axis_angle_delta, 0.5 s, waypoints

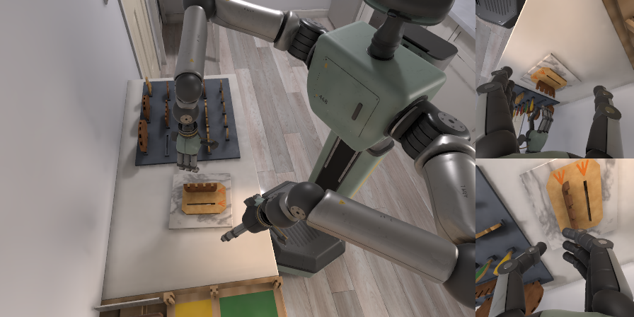R 527 -205 132, 4 6 -100, 69 72 7, 26, tips 0 -23 145, 23 21 146, 0 21 146, -23 20 146. L 504 85 184, 10 -41 -90, 97 24 0, 126, tips 0 76 145, 23 -74 147, 0 -74 147, -23 -74 147. Base. Camera 725 344 954, -34 -48 -81, -84 53 4

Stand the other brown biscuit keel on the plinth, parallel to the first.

right position: -1.0 -15.3 2.7; rotation: -0.07 0.10 -0.99 34.1; gripper: 2.5; thumb: 0.0 -0.1 0.0; index: 0.0 -0.1 0.0; middle: 0.0 -0.1 0.0; ring: 0.0 0.0 0.0
left position: 0.0 0.0 0.0
base: 0.0 0.0 0.0
